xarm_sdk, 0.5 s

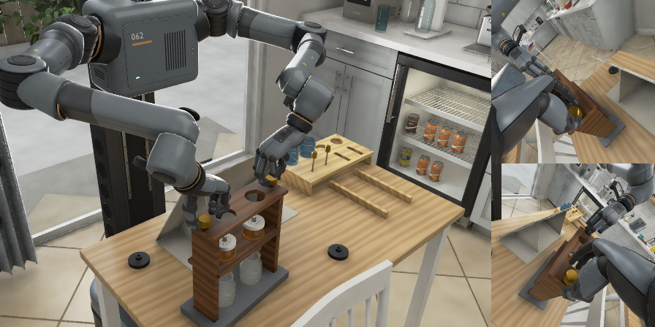R 586 -198 307, 0 1 -100, -18 98 1, 48, tips 16 15 124, 26 79 125, 6 79 125, -13 40 67. L 554 26 305, 0 0 -100, 11 99 0, 21, tips 17 -26 124, 25 -63 124, 6 -64 124, -14 -43 56. Base. Camera 1259 -703 937, -64 58 -51, 66 75 3
right.set_servo_cartesian([586.3, -197.6, 307.3, 179.6, -0.1, -169.4])
right.set_gripper_position(423)
right.move_thumb(16.3, 14.6, 123.5)
right.move_index(26.5, 79.0, 124.6)
right.move_middle(5.6, 78.8, 124.8)
right.move_ring(-13.1, 40.4, 66.7)
left.set_servo_cartesian([554.0, 26.2, 304.9, -179.9, 0.1, 173.8])
left.set_gripper_position(183)
left.move_thumb(16.9, -26.5, 123.6)
left.move_index(25.0, -63.1, 124.1)
left.move_middle(5.6, -64.2, 124.1)
left.move_ring(-13.6, -43.0, 56.1)
base.move(0.0, 0.0, 0.0)

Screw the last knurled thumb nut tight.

right.set_servo_cartesian([586.4, -199.9, 307.2, 180.0, -0.1, -134.3])
right.set_gripper_position(425)
right.move_thumb(16.3, 14.7, 123.5)
right.move_index(26.6, 78.7, 124.6)
right.move_middle(5.6, 78.0, 124.8)
right.move_ring(-13.3, 40.3, 66.8)
left.set_servo_cartesian([554.1, 26.4, 304.9, -179.9, 0.1, 173.8])
left.set_gripper_position(52)
left.move_thumb(18.6, -51.6, 115.6)
left.move_index(25.0, -51.1, 120.2)
left.move_middle(5.6, -49.8, 117.8)
left.move_ring(-13.4, -43.1, 56.1)
